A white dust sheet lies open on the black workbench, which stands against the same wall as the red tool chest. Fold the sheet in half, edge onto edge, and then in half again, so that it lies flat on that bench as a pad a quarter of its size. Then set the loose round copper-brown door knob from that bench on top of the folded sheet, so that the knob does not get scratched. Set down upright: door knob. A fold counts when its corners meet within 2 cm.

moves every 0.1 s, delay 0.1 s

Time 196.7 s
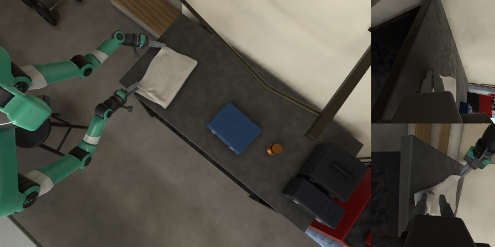C579 R433778356548554570531416544026e376752260 L469781416587548509548412499002e375740366

R499505500
R499505499499500502495
R498505498499500501495
R498505497
hold
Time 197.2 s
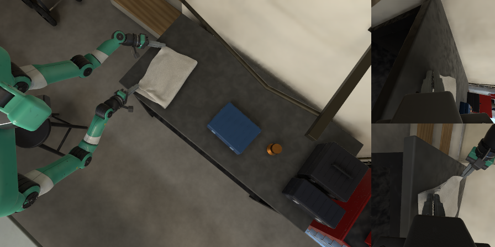C579 R433780356546556569533417545002e376752260 L469781416587548509548412499002e375740366

hold
hold
hold
R499495500505501497500 L499496500
R498489500510502493500 L499493499501501499500
R497486499514502490500 L498491499
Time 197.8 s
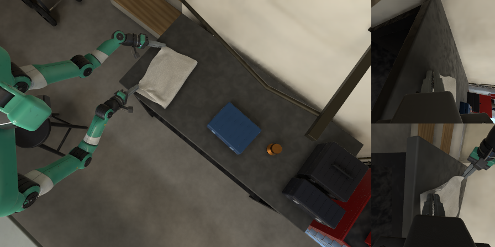C579 R432780356547554570532416544002e375752258 L469780416587548509548412499002e374740366

R495486498516502489500 L498491498
R493489496517501488500 L498491498
R491491495516500489500 L498492499
R492494496512499491500 L498495499
R494496498
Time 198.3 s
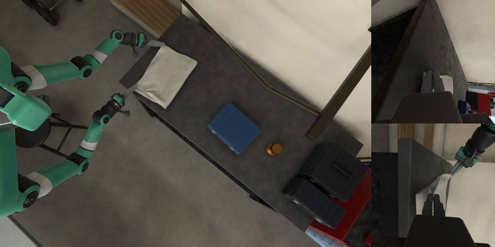C579 R430776354555532577520405525002e370756251 L468777415588547509548412497002e373741365

hold
R499499500502500499500 L500499500
hold
hold
hold
